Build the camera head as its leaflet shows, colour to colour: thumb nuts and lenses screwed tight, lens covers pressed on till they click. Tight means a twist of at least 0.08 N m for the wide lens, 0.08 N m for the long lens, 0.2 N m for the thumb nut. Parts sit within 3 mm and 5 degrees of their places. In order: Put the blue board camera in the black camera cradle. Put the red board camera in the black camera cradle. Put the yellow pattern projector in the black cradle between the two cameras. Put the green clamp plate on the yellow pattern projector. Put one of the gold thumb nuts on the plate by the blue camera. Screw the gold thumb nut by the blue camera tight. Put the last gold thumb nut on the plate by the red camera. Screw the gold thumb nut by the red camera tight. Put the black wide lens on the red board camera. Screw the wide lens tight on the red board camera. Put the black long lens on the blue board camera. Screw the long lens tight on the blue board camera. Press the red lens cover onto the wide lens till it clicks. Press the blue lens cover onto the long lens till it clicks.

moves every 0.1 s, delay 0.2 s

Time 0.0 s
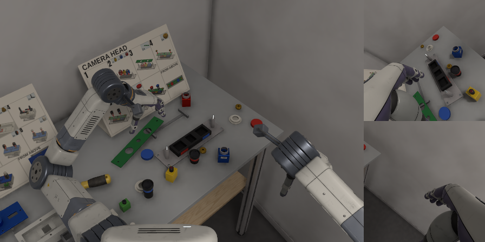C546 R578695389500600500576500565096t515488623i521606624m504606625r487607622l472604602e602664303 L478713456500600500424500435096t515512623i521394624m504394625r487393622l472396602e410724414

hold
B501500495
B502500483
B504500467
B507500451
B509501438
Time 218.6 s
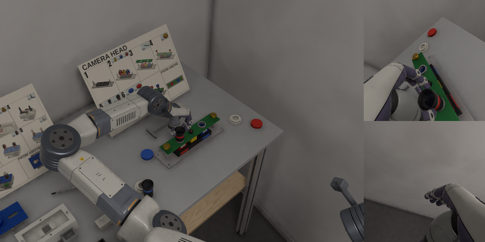C546 R613707350500600500596500530096t515488623i521606624m504606625r487607622l472604602e601676261 L503747479500600500414500449033t515477625i524429626m506430625r490457556l478459551e426692409

L501500499500555501500
L501500499499554501500
L501500499499538500500
hold
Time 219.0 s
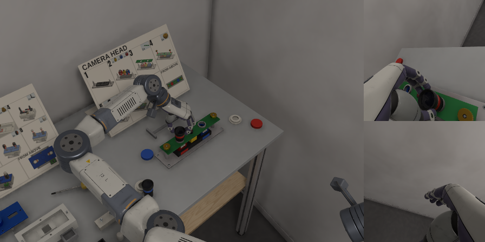C546 R613707350500600500596500530096t515488623i521606624m504606625r487607622l472604602e601676261 L503747479500600501402500519033t515478625i524430626m506430625r490457556l478459551e434706421

L500500499500504501500
hold
L500500499
Lt501492498i499503499m500502499
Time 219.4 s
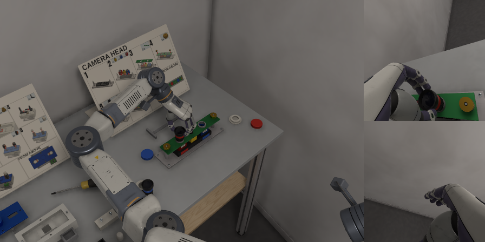C546 R613707350500600500596500530096t515488623i521606624m504606625r487607622l472604602e601676261 L503747479500600501406500534033t515478625i524430625m506430625r490457556l478459551e437707424

L500500499500497501500t500499500i500501500m500501500
L500500499500492501500t500502500i500498500m500498500
L499500499500485501500t500503500i500496500m500496500
L499500500500474500500t501504500i500494500m500494500r500501502l500501501
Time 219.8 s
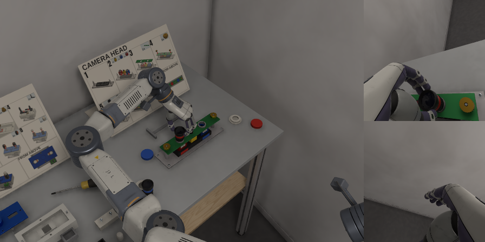C546 R613707350500600500596500530096t515488623i521606624m504606625r487607622l472604602e601676261 L503747479500600501405500530036t515480625i524430625m506430625r490457556l478459551e436706424

L499501500500459500500i500496500m500496500r500503503
L499500500500450500500t500501499r500502506l500501504
L499500499500448500500t500499499r500501504
L500499499500450500500r500500503l501501506
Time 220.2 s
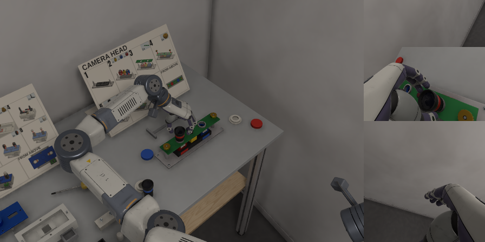C546 R613707350500600500596500530096t515488623i521606624m504606625r487607622l472604602e601676262 L503748479499600500402499481044t516484625i524424625m506425625r490460559l478460552e428701415

L500500500501455500500r500499504
L501500500501460500500l501501504
L501500500501462499500r500500502
L501500499500463499500r500500502
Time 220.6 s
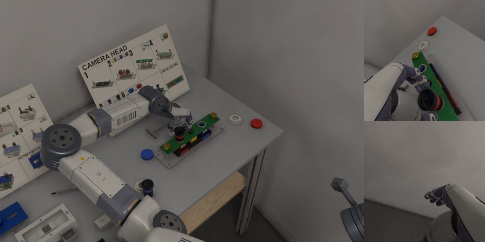C546 R613707350500600500596500530096t515488623i521606624m504606625r487607622l472604602e601676262 L503747479499600499433499426043t516483624i524424625m506425625r490459564l479461558e429681406

L500500499500463499500e521472502
L500500500500461500500r500500501e510498511
L500500502500454500500
L500500502500448500500e525498525
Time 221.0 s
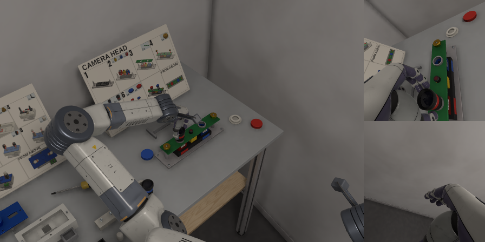C546 R613707350500600500596500530096t515488623i521606624m504606625r487607622l472604602e601676261 L503747478500600499478499402043t516483624i524424625m506425625r490460566l479461559e437669407

L501500501500443500500
L501500500500442500500
L500501500500443501500
L499501500499443501500
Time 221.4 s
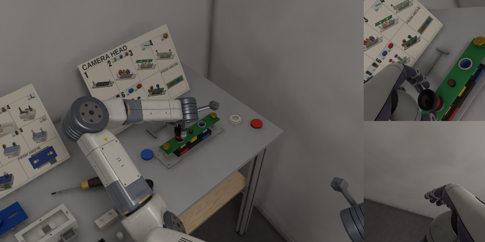C546 R613707350500600500596500529096t515488623i521606624m504606625r487607622l472604602e601676262 L503747479501600500550499414043t516483624i524424625m506425625r490460566l479461559e448669417

L499501500499444500500e538509528
L500501499499444500500e536508523
L500501498499444500500e542497516
L500500499499444500500e549486508
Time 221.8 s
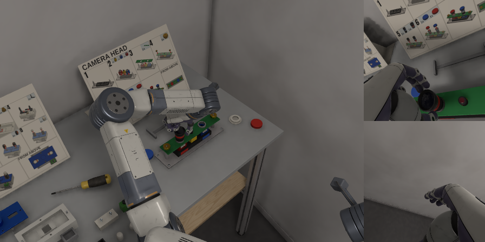C546 R613707350500600500596500530096t515488623i521606624m504606625r487607622l472604602e601676262 L503747479501600501596500474043t516483624i524424625m506425625r490460566l479461559e463672428

L499499500499444500500e556479502
L501499500500446500500e551486501
L501499500500464500500
L500500500500484500500e511500501
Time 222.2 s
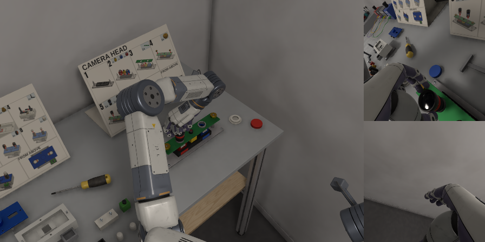C546 R613707350500600500596500530096t515488623i521606624m504606625r487607622l472604602e601676262 L503747479500600500588500548043t516483624i524424625m506425625r490460566l479461559e483666430

hold
hold
hold
L501500500
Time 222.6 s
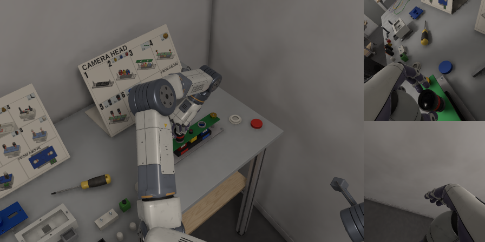C546 R613707350500600500596500530096t515488623i521606624m504606625r487607622l472604602e601676262 L503747479500600501580500560043t516483624i524424625m506425625r490460566l479461559e486666430

Lt499496500i500505500m500504500
L500500501t499495500
L500500501499502500500i500505500m500504500
L500499501499504500500t500496500i500505500m500504500
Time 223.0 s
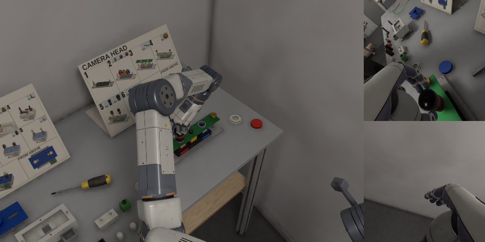C546 R613707350500600500596500530096t515488623i521606624m504606625r487607622l472604602e601676262 L503747479500600500580500560037t515480624i524428625m506428625r490460566l479461559e486666430

L500500500500505500500t500501500i500501500m500504500
L500500500500507500500t500498500i499502500m501500500
L500500500500511500500t501493499i499504499m500502499r500500498l500500499
L501500501500518500500t501488498i499506499m500503499r500500497l501500497
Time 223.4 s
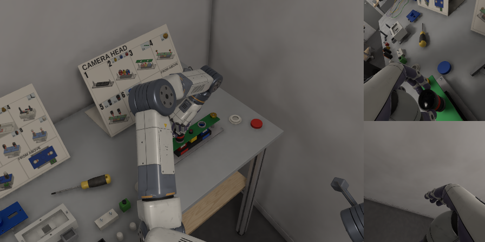C546 R613707350500600500596500530096t515488623i521606624m504606625r487607622l472604602e601676262 L503747479500600500584500554036t515480624i524429626m506430625r490460566l479461559e486666430

L501500500500526499500t501488498m500504499r500500497
L500500500500538499500t501488497i499508498m500506498r500500497l501499497
L500500500500548500500t501489498r500500497l500500497e485481483
L500500500500553500500r500500497
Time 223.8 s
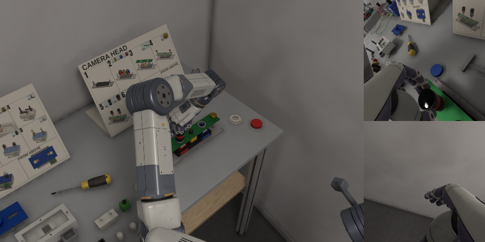C546 R613707350500600500596500530096t515488623i521606624m504606625r487607622l472604602e601676262 L503747479501600499598500522033t515477624i524429626m506429625r490460562l479461556e483663427

L500499500500554500500r500500497l500500498e463491482
L501499500500554500500
L501500500501554500500t500488498m500505499r500499497l500499498
L501499500501554500500
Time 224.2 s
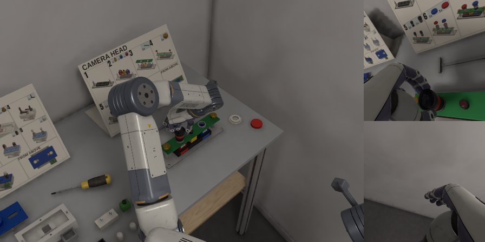C546 R613708350500600500596500530096t515488623i521606624m504606625r487607622l472604602e601676261 L503747479500600499587500450033t515478624i524430625m506430625r490460559l479461554e470658420

L501499500500555500500
L500500500500554500500t502488498r499499499l500499499
L500500500500554499500e459508476
L500500499500549499500
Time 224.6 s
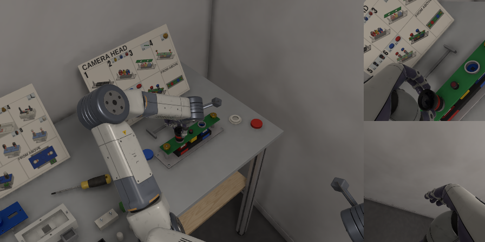C546 R613707350500600500596500530096t515488623i521606624m504606625r487607622l472604602e601676261 L503747479499600499529500404033t514478624i524430625m506430625r490459557l478460552e453658411

L501500500500543500500i500507499r500498499l500499499
L501500500500540500500e464529493
L500499500500538500500e455552499
L500500500500538499500e457563504
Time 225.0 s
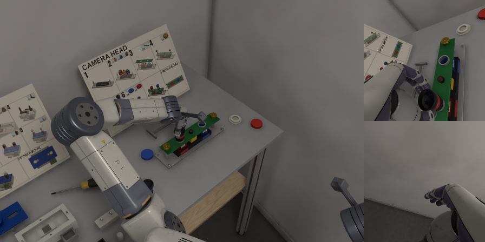C546 R613707350500600500596500530096t515488623i521606624m504606625r487607622l472604602e601676261 L503747479499600500467499406033t514478624i524430626m506430625r490457556l478458551e440664405

L500500500500539500500
L501500500500541500500
L501500500500543500500
L500500500500547500500
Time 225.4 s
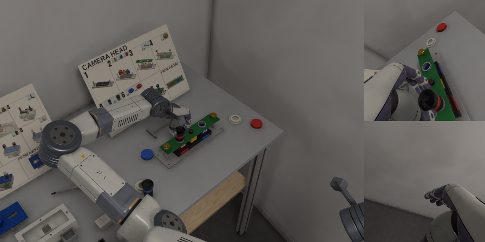C546 R613707350500600500596500530096t515488623i521606624m504606625r487607622l472604602e601676261 L503747479500600500423500436033t515478625i524430626m506430625r490457556l478458551e427688408

L500500500501551500500
L500500500501554501500
L501500500500555501500
L501500500500540501500
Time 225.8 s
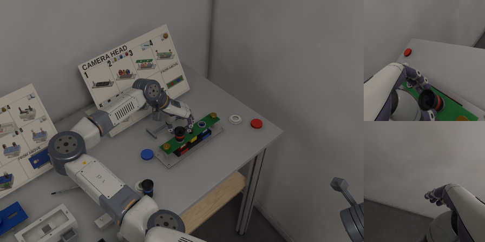C546 R613707350500600500596500530096t515488623i521606624m504606625r487607622l472604602e601676261 L503747479500600501400500499033t515478625i524430626m506430625r490457556l478458551e430704418

L500500500500520500500
hold
hold
hold
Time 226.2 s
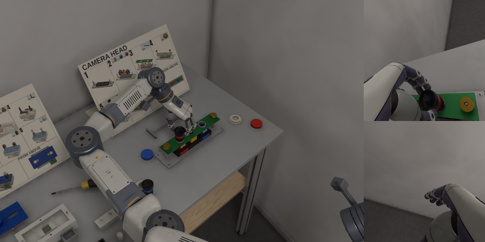C546 R613707350500600500596500530096t515488623i521606624m504606625r487607622l472604602e601676261 L503747479501600501406501535033t516479625i524431626m506431625r490457556l478458551e437707424

L500500500500497501500t500491498i499504499m500503499
L500500500500494501500t500498500i500501500m500501500
L500500500500487500500t500502500i500498500m500498500
L500500500500478500500t500503500i500496500m500496500
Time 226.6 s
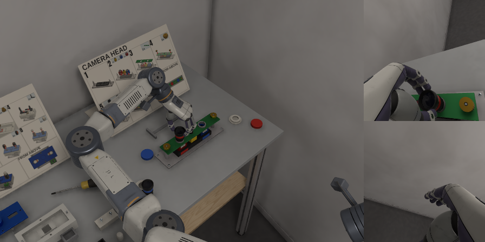C546 R613707350500600500596500530096t515488623i521606624m504606625r487607622l472604602e601676261 L503747479500600501405500532034t515479625i524430626m506430625r490457556l478458551e436707424

L499501500500464500500t501504500i500493500m500494500r500501501l500500501
L499500500500452500500m500496500r500502504l500502504
L499499499500447500500t500501500i499498500r500501503l501503504
L500499499501449499500r500502506l501501504
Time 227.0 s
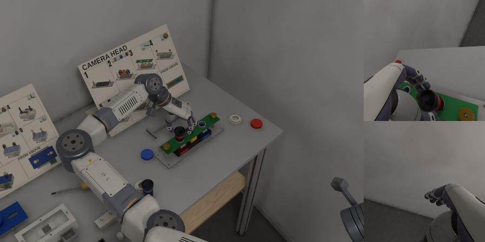C546 R613707350500600500596500530096t515488623i521606624m504606625r487607622l472604602e601676261 L503748479499600500401499487044t516483625i525424626m506425625r490458557l478459552e429702416

L501500499501454499500t499499500r500501504l501500502
L501500500501458499500r500500504l500500502
L501499500500461500500r500500502l500500502
L501500500500462500500r500500502e524453495
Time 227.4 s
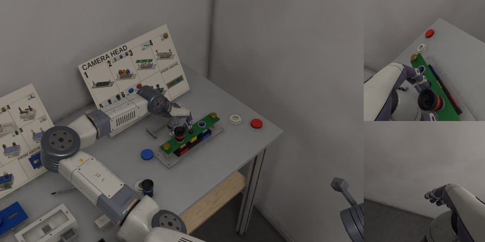C546 R613707350500600500596500530096t515488623i521606624m504606625r487607622l472604602e601676261 L503747479499600500429500429044t515483625i524424626m506424625r490459563l478460556e428684407

L501500500500463500500r500500502l500500502e517478503
L501500500500462499500r500500502e511494508
L500500501500456499500
L499501501500449500500l501500501
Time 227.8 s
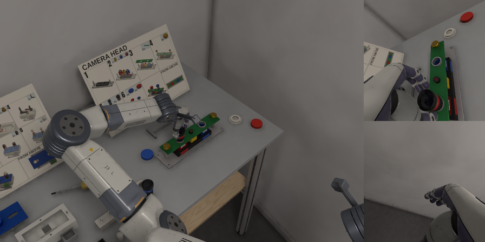C546 R613707350500600500596500530096t515488623i521606624m504606625r487607622l472604602e601676262 L503747479499600500474499403043t515483625i524424626m506424625r490459565l478460558e435673407

L500500501500445500500
L501500500500443500500
L501501500500442500500
L500501500499442501500
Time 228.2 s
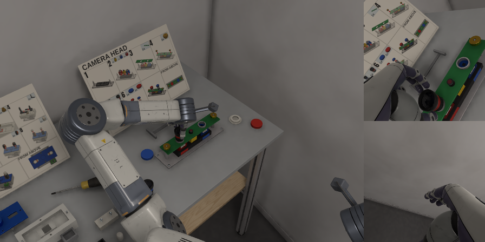C546 R613707350500600500596500529096t515488623i521606624m504606625r487607622l472604602e601676262 L503747479500600500544500410043t515483625i524424626m506424625r490459566l479461559e447669416

L500501500499442500500
L500501499499443500500e535512526
L499501499499443500500e544495517
L499501499498443500500e553480507
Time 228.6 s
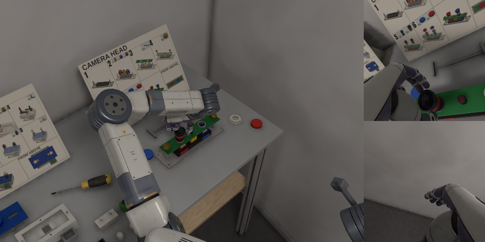C546 R613707350500600500596500530096t515488623i521606624m504606625r487607622l472604602e601676262 L503747479501600501595500469043t515483625i524424626m506424625r490459566l479460559e461674428

L500500499499443500500e558477502
L501500500500444500500e554484501
L502499501500460500500e534494502
L501499501500481499500
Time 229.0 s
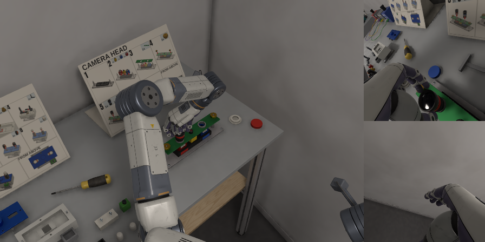C546 R613707350500600500596500530096t515488623i521606624m504606625r487607622l472604602e601676262 L503748479500600500589500546043t515483625i524424626m506424625r490459566l479460559e482667430

hold
hold
hold
L500501500t500494499i500506499m500505500
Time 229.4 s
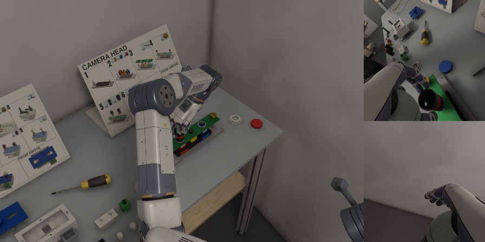C546 R613707350500600500596500530096t515488623i521606624m504606625r487607622l472604602e601676261 L503747479501600500580500560043t515483625i524424626m506424625r490459566l479460559e486667431

L499501500500502501500
L499500500500504501500t500495500i500506500m500505500
L500500499500505500500t500501500i500499500m500505500
L500500499500508500500t501498500i499500500m500501500
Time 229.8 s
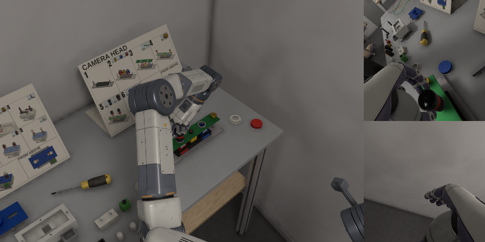C546 R613707350500600500596500530096t515488623i521606624m504606625r487607622l472604602e601676261 L503747479500600500582500558036t515479624i524429625m506429625r490459566l479460559e486666430

L500500500500512500500t501492498i500503499m500502499r500500498l500500499
L500500501500519500500t500488497i500505499m500503498r500500497l500500497
L500500500500527500500t500491499i500503500m500502499
L499499500500538500500t500492499i499504499m500504499r500500497l501500497e491484486
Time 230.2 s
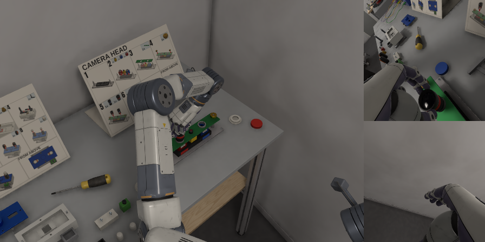C546 R613707350500600500596500530096t515488623i521606624m504606625r487607622l472604602e601676261 L503748479500600500590500544034t515478624i524429625m506429625r490459564l479460558e485665429

L500499500500548500500r500500497
L500500500500553500500t500490498i500505499m500505499l501499498
L500500500500554500500t501489498r500500497l500500498e460493483
L500500500500555500500t501488497i500506499m500506498l500500498
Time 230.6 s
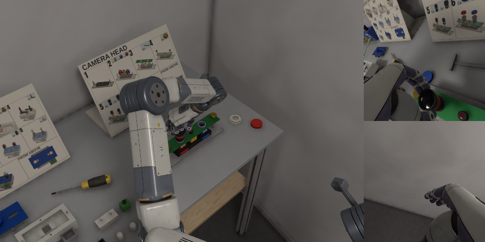C546 R613707350500600500596500530096t515488623i521606624m504606625r487607622l472604602e601676261 L503748479500600500599500484034t515478624i523429625m506429625r490459561l479460555e479659423

L500500500500554500500t501488498r500499497l500500498
L500499500501554500500l500499498
L500499500501554500500i499506499r500499498
L500500500500554500500e458503474
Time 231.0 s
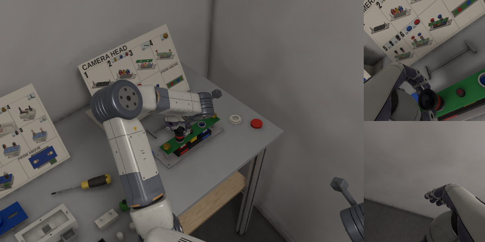C546 R613707350500600500596500530096t515488623i521606624m504606625r487607622l472604602e601676261 L503748479500600500560500420033t515478624i524429625m506430625r490459558l479460552e461657415

L500500500500553500500r499499499l500499499
L500500499500547500500
L501500499500542499500
L500500500500539499500e466528493
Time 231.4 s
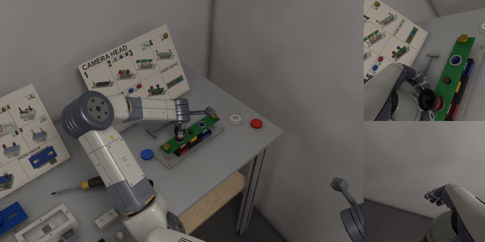C546 R613707350500600500596500530096t515488623i521606624m504606625r487607622l472604602e601676261 L503748479499600500493500400033t515477624i524429625m506429625r490458557l478458551e446660406

L500499500500537500500e456551499
L500500500500538500500e458563504
L501500500500539500500
L500500500500541500500
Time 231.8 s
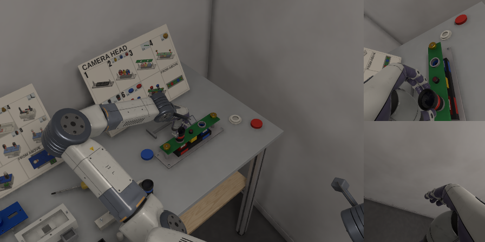C546 R613707350500600500596500530096t515488623i521606624m504606625r487607622l472604602e601676261 L503748479500600500443500418033t515477624i524429625m506429625r490458557l478458551e431677405

L501500499500543500500
L501500499500546500500
L500500500500551501500
L500500500500554501500
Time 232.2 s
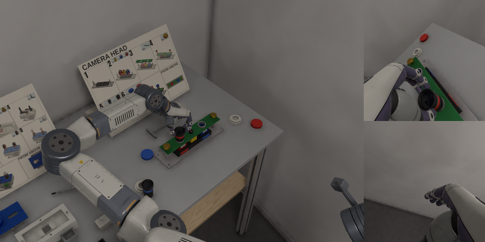C546 R613707350500600500596500530096t515488623i521606624m504606625r487607622l472604602e601676261 L503748479500600500407500463033t514477624i524429625m506429625r490458557l478458551e426698411

L501500500500554500500
L501500499500540500500
L500500499500520500500
hold
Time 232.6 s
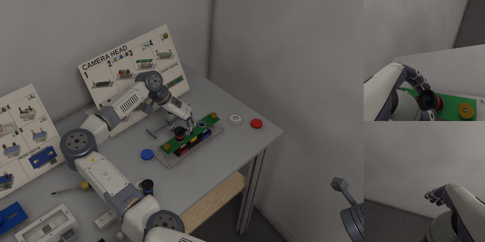C546 R613707350500600500596500530096t515488623i521606624m504606625r487607622l472604602e601676261 L503748479501600500405501530033t515478625i524430625m506430625r490458557l478458551e436707424

hold
hold
L500500500500498501500t501491498i499503499m500503499
L500500500500494501500t500498500i500501500m500501500
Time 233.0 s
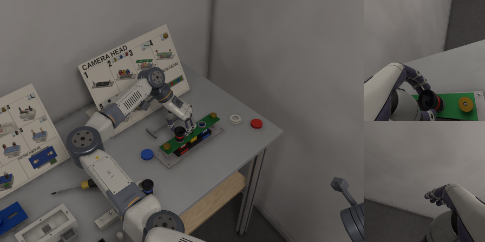C546 R613707350500600500596500530096t515488623i521606624m504606625r487607622l472604602e601676262 L503748479501600500406501535033t514478624i524430625m506430625r490458557l478458551e437707425

L500500499501487500500t500502500i500498500m500498500
L499500499501478500500t500503500i500496500m500496500
L499500500500463500500t501503500i500495500m500496500
L499500500500452500500i500497500
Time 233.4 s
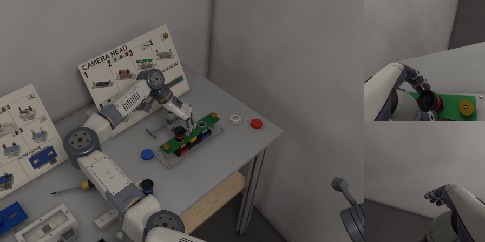C546 R613707350500600500596500530096t515488623i521606624m504606625r487607622l472604602e601676262 L503748479500600500402500519038t514481625i524428625m506428625r490458557l478458551e433706421

L500500500500448500500m500498500r500500502l500502504
L500499499501448500500r500502507l500501503
L501499500501453499500i500499500l501502506
L501499500501458499500r500501503l501501504
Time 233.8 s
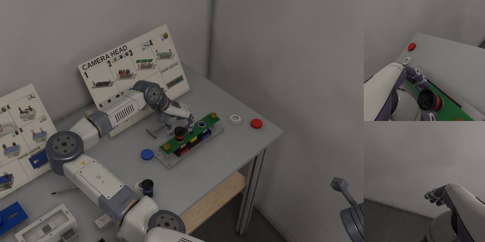C546 R613707350500600500596500530096t515488623i521606624m504606625r487607622l472604602e601676262 L503748479499600499412499452043t515483625i524425625m506425625r490459559l478460554e426695410

L501500500501461499500t500499500r500500502l500500503
L500500500500462500500r500500502l500500502e524451495
L501500499500463500500e517476502
L500500500500462500500r500500502e512492509
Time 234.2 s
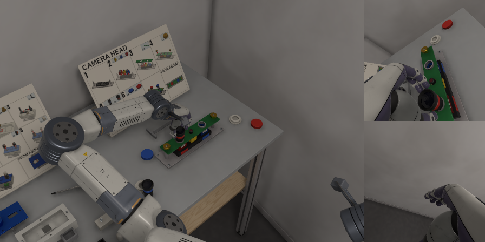C546 R613707350500600500596500530096t515488623i521606624m504606625r487607622l472604602e601676262 L503748479500600500456500410043t515482625i524424625m506425625r490460564l478461558e432674405

L500500501500457500500l501500501
L500500502500449500500
L501501501501445500500
L501500500501443500500
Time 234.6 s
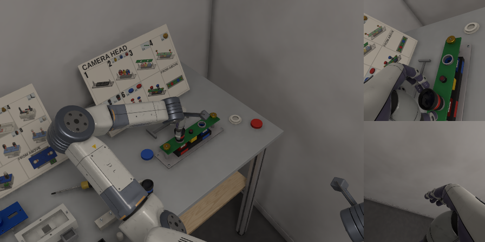C546 R613707350500600500596500530096t515488623i521606624m504606625r487607622l472604602e601676262 L503747479500600500508500400043t515482625i524424625m506425625r490460566l479461559e440670410

L500500500500442500500
L500501500499443500500
L500502500499443500500
L500501500499443500500e537511526
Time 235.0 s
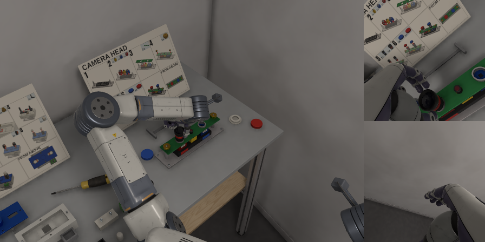C546 R613707350500600500596500530096t515488623i521606624m504606625r487607622l472604602e601676262 L503747479500600501576501435043t515482625i524424625m506425625r490460566l479461559e454671423

L499501499498443500500e545494516
L499500499499443500500e554479507
L500500499499443500500e558477502
L501500500500444500500e555485501
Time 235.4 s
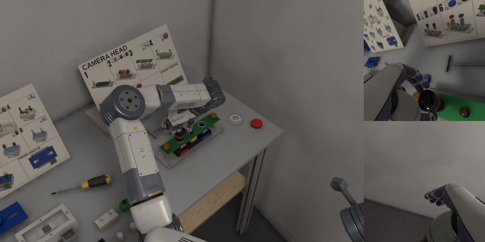C546 R613707350500600500596500530096t515488623i521606624m504606625r487607622l472604602e601676262 L503748479500600500600500508043t515482625i524424625m506425625r490460566l479461559e471670430

L502500501500459500500e535495502
L501499501500480499500
hold
hold
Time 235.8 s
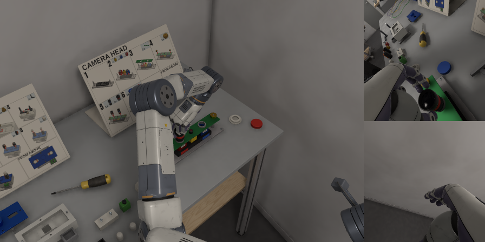C546 R613707350500600500596500530096t515488623i521606624m504606625r487607622l472604602e601676261 L503747479499600500580500560043t515482625i524424625m506425625r490460566l479461559e486666431

hold
L500501500500501500500t500494500i500505500m500504500
L500501500500502501500
L500500500500504501500t500494500m500504500
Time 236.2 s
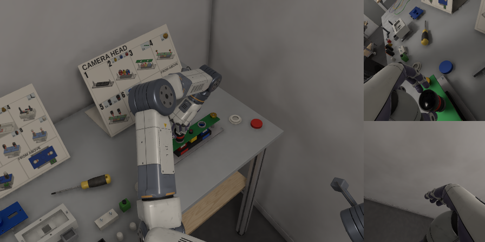C546 R613707350500600500596500530096t515488623i521606624m504606625r487607622l472604602e601676261 L503747479500600500580500560041t515481625i524425625m506425625r490460566l479461559e486666431

L500500500500505500500t500500499i500504500m500504500
L500500500500508500500i500499500m500504500
L500500500500512500500t500496499i500501500m501500500
L500500500500519500500t501490499i500502500m500501500r500500499l500500499
